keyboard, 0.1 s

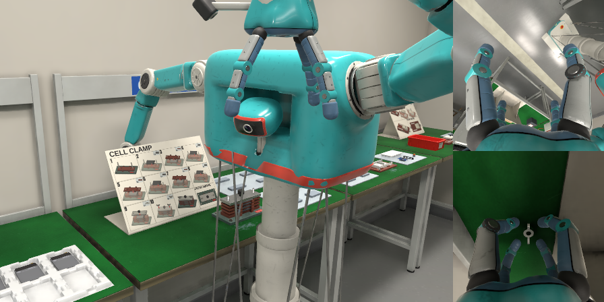R -370 596 1469, 0 100 0, -12 0 -99, 44, tips 0 -29 123, 29 0 123, 0 29 123, -28 0 123. L 62 58 458, 0 100 0, -67 0 75, 126, tips 0 73 123, 73 0 123, 0 -73 123, -73 0 123. Base. Camera 614, 0 25 97, 100 -2 0

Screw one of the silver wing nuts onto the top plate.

-
